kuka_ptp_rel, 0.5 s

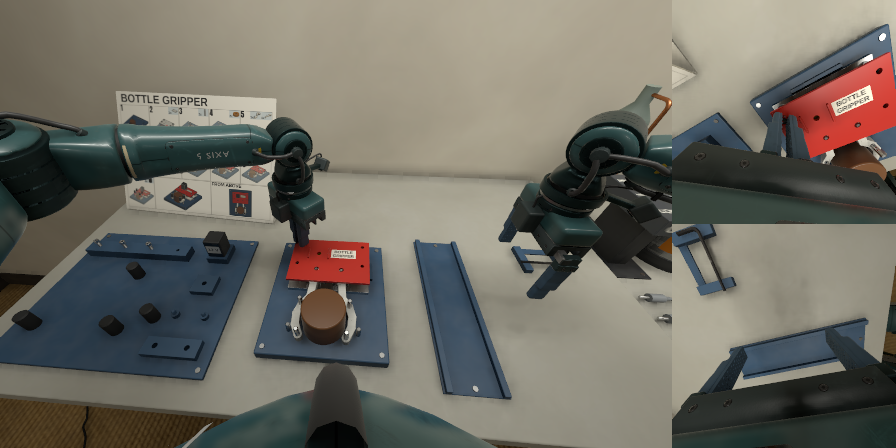R joints 94 69 -90 115 -87 93 -39, 400 -310 937, 0 0 -100, -100 9 0, 110. L joints 95 22 -101 86 -85 82 -164, 498 73 893, 0 0 -100, -73 -69 0, 8. Torso joints 345. Base. Head 0 42. Camera 113 0 1279, 74 0 -67, 0 -100 0

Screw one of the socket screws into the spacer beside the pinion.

L: PTP_REL {A1 0.00, A2 -0.16, A3 0.00, A4 -0.29, A5 0.26, A6 0.03, A7 0.87}
L: GRIP(22.6)
